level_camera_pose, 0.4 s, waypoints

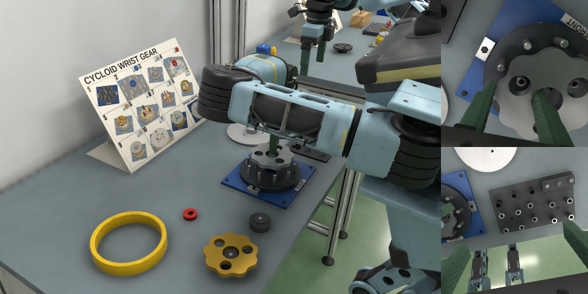R 264 420 1088, 0 100 0, 54 0 84, 110. L 150 604 946, 0 100 0, -24 0 -97, 44. Base. Camera 688, 0 54 84, 100 0 0
R566605522500600500554500584110 L538651486500600500476500403044 B500500500

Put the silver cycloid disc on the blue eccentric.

L538653486499600499476499403034
